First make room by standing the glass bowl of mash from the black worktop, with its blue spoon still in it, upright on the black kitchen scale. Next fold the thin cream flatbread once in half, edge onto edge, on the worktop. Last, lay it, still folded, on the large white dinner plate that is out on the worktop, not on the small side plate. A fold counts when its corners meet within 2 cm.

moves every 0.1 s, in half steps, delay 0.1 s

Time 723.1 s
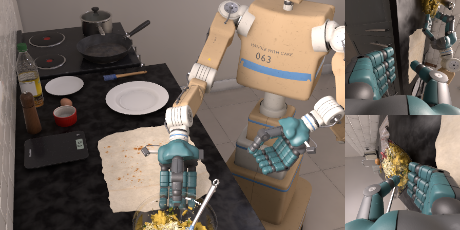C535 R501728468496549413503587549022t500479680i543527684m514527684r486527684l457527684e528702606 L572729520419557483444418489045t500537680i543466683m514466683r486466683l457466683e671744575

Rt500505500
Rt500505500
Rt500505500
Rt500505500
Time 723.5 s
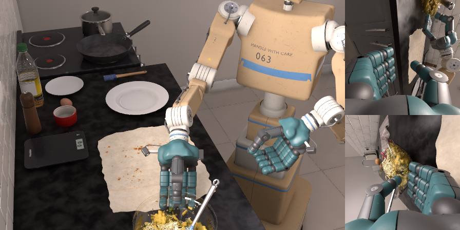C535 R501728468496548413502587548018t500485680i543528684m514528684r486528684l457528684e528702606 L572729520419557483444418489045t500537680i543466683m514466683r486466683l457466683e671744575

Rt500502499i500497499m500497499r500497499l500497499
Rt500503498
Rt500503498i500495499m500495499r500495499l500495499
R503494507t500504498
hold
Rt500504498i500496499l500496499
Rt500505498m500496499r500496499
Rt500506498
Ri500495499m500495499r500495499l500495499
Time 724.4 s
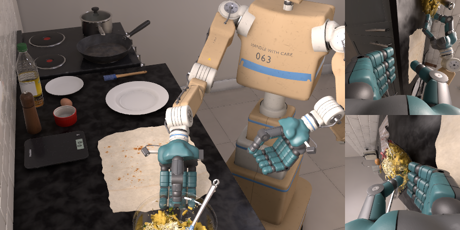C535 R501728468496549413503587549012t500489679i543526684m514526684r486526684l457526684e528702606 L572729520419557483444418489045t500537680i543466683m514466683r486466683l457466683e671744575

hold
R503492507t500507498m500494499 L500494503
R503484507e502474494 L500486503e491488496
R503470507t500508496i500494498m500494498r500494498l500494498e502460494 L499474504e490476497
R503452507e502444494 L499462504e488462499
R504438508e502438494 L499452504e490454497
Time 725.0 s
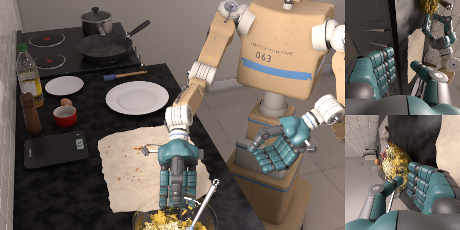C535 R501727468496550413503587550012t500489679i543527684m514527684r486527684l457527684e528699605 L572727520419557483444418489045t500537680i543466683m514466683r486466683l457466683e671742575

R505426511t500511495i500492498m500492498r500492498l500492498e501436496 L501442506e490450490
R505432511e501440496 L501446506e490452493
R505434511490500500500t500517492e501446498 L499452504e490454497
R504432508e501446498 L500454503e490454497
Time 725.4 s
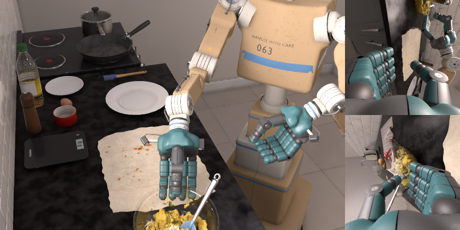C535 R501717468496552415503585552020t500483681i543529684m514529684r486529684l457529684e528688605 L572716520419557483444418489045t500537680i543466683m514466683r486466683l457466683e671733575

R506440509t500519491i500489497m500489497r500489497l500489497e501446498 L500456503e491454499
R505444511487498501500e501446498 L500454503e490454497
R505442511t500520490i500488497m500488497r500488497l500488497e501444498 L499450504e488452496
R502440511487500501500e502442497 L499452504e490452497
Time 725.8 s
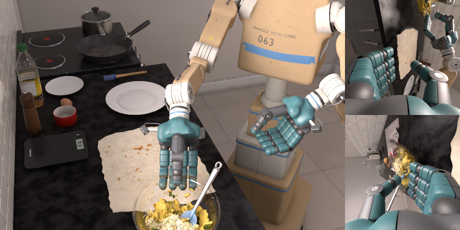C535 R501707468497551414503586551020t500484681i543529684m514529684r486529684l457529684e528678605 L572707520419557484444418489045t500537680i543466683m514466683r486466683l457466683e671723575

R505440511t500521490e504440495 L499450504e491452496
R505444511487500501500t500522490i500487497m500487497r500487497l500487497e504442495 L500452503e491452496
R506442512e504440495 L500452503e491452496
R506442512486500502500t500522489e504442495 L502454504e490454497
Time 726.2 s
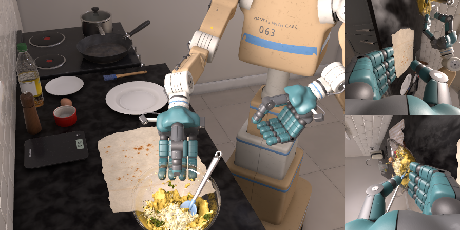C535 R501697468497550414503586550019t500485681i543529684m514529684r486529684l457529684e529667606 L572697520419557483444418489046t500537680i543466683m514466683r486466683l457466683e671713576

R505450514e504442495 L501460506e490456500
R505462514t500523488i500486496m500485496r500485496l500486496e503450492 L499470504e487466501
R507476515e503462492 Le488480499
Re501478491
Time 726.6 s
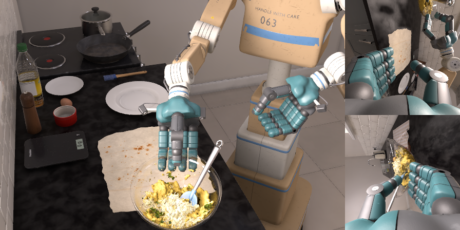C535 R501688468496549413503587549018t500486680i543529684m514530684r486530684l457529684e529657606 L572689520419557484444418489046t500537680i543466683m514466683r486466683l457466683e671704578

Re501486491 Le491500489
Re500488490 Le490504483
Re498496489 Le490512476
hold
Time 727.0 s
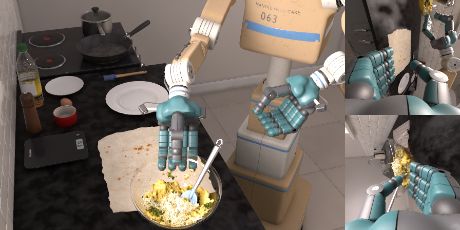C535 R501689468496549413503587549017t500487680i543529684m514530684r486530684l457529684e529655606 L572690520419557484444418489046t500537680i543465683m514465683r486465683l457465683e671702579

R505482514 L499492504
hold
hold
hold
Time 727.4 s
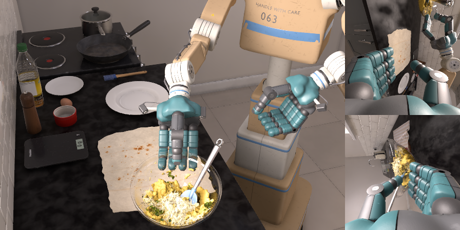C535 R501689468496549413503587549017t500487680i543530684m514530684r486530684l457529684e529657607 L572689520419557483444418489046t500537680i543465683m514465683r486465683l457465683e671702579

hold
hold
hold
hold
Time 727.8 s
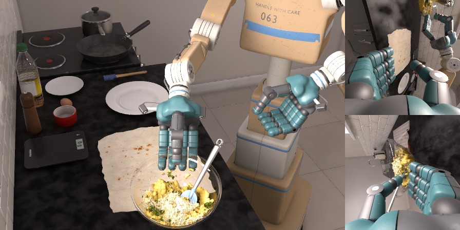C535 R501689468496549413503587549017t500487680i543530684m514530684r486530684l457529684e529657607 L572689520419557483444418489046t500537680i543465683m514465683r486465683l457465683e671702579

hold
R506486512
hold
hold
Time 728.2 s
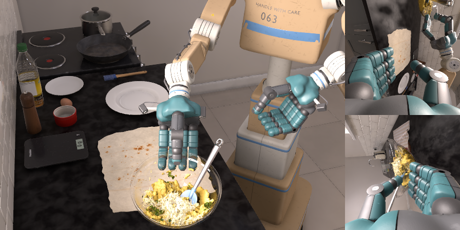C535 R501689468496549413503587549017t500487680i543530684m514530684r486530684l457529684e529657607 L572689520419557483444418489046t500537680i543465683m514465683r486465683l457465683e671702579

hold
R506484512487498501500
hold
hold
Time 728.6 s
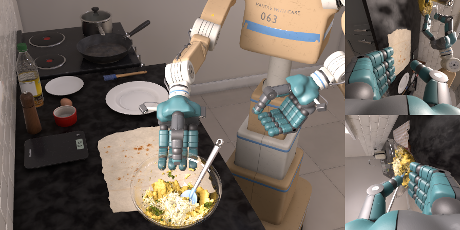C535 R501689468496549413503587549017t500487680i543530684m514530684r486530684l457529684e529657607 L572689520419557483444418489046t500537680i543465683m514465683r486465683l457465683e671702579

hold
hold
hold
hold
